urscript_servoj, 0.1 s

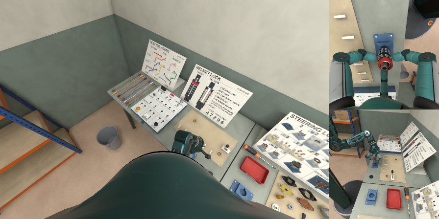R joints 22 -8 119 -33 -88 -129, 321 -161 75, 0 0 -100, -19 98 0, 41, tips 0 -29 137, 25 14 136, -25 14 136. Torso joints 749. Base. Camera 101 -2 833, 57 -1 -82, -2 -100 0
servoj([0.3818, -0.1343, 2.0848, -0.5739, -1.5304, -2.2451])
rq_move(184)
set_thumb([0.000, -0.029, 0.137])
set_index([0.025, 0.014, 0.136])
set_middle([-0.025, 0.014, 0.136])
set_torso([0.749])
set_base([0.000, 0.000, 0.0000])

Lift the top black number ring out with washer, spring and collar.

servoj([0.3812, -0.1365, 2.0864, -0.5739, -1.5286, -2.2429])
rq_move(194)
set_thumb([0.000, -0.023, 0.137])
set_index([0.021, 0.012, 0.136])
set_middle([-0.021, 0.012, 0.136])
set_base([0.000, 0.000, -0.0005])
